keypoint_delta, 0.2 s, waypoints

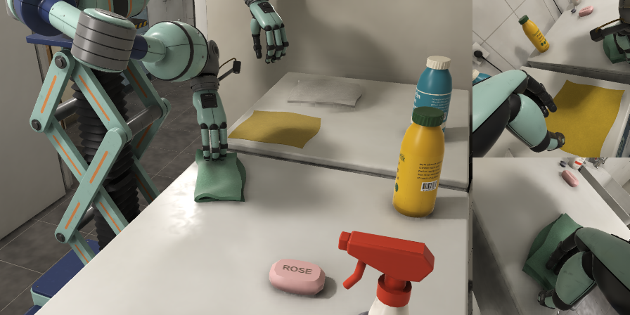R -54 504 1012, -1 100 6, 17 6 -98, 34, tips 15 22 124, 21 72 126, 4 71 125, -13 72 122. L 66 357 1266, -2 100 0, -53 0 85, 34, tips 15 -23 125, 21 -71 125, 4 -71 125, -13 -72 121. Camera 526, -1 46 89, 100 2 0

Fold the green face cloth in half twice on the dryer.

R478502494489499503508500498t500500500i500500499m499502500r500500500 L500499500498501503503501495t500500499m500500500
